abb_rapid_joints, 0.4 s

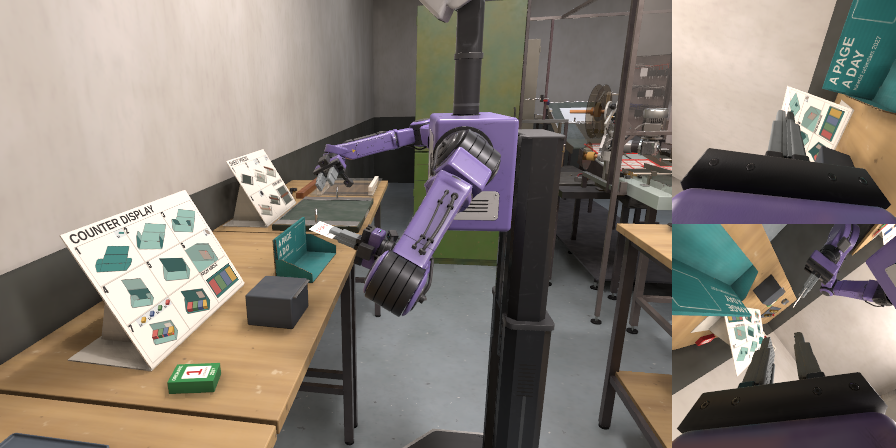R joints 94 83 75 110 2 -72 -45, 441 -207 1117, 0 95 -30, -88 14 45, 30. L joints 38 45 74 131 -117 110 -24, 367 72 1042, 94 -18 30, 30 -7 -95, 0. Torso joints 830. Base. Camera 178 1159 1374, 16 -95 -27, -99 -16 -3
T_ROB_R: MoveAbsJ [93.6,82.8,75.4,109.9,2.4,-71.5,-44.7], vmax, fine, tool0;
T_ROB_R: g_MoveTo 30.1;
T_ROB_L: MoveAbsJ [38.1,45.4,73.9,130.7,-117.0,109.6,-23.7], vmax, fine, tool0;
T_ROB_L: g_MoveTo 0.0;
Set_torso [830.3];
Set_base [0.0,0.0,0.0];

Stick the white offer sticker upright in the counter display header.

T_ROB_R: MoveAbsJ [92.2,83.3,73.1,111.2,6.3,-68.9,-37.5], vmax, fine, tool0;
T_ROB_R: g_MoveTo 27.1;
T_ROB_L: MoveAbsJ [39.1,29.2,77.0,118.4,-118.5,107.1,-24.3], vmax, fine, tool0;
